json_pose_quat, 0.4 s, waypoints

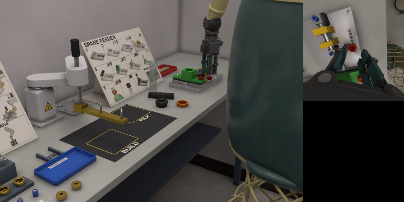R 523 -589 926, 0 1 -100, -84 54 0, 38. Base. Camera -132 960 1449, 50 -78 -38, -84 -54 0
{"arm": {"position": [0.523, -0.589, 0.926], "rotation": [0.001, -0.478, 0.878, 0.003], "gripper": 0.038}, "base": [0.000, 0.000, 0.000]}

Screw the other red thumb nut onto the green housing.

{"arm": {"position": [0.522, -0.603, 0.914], "rotation": [0.001, -0.692, 0.722, 0.001]}}
